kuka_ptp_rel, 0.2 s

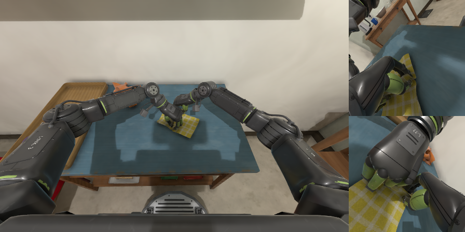R joints 59 23 -66 71 80 -56 -34, 557 -29 779, 2 4 -100, 34 94 5, 1, tips 16 41 123, 24 56 125, 7 56 124, -10 43 56, -22 41 51. L joints 69 21 -85 72 109 -64 -71, 469 3 778, -1 -4 -100, 35 94 -4, 0, tips 16 -41 123, 24 -55 125, 7 -54 125, -10 -43 56, -22 -42 51. Torso joints 368. Base. Head 0 51. Camera 99 0 1331, 62 0 -78, 0 -100 0

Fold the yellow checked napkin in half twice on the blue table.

R: PTP_REL {A1 0.89, A2 -0.73, A3 -0.70, A4 -0.90, A5 -0.48, A6 -1.30, A7 0.80}
R: GRIP(0.0)
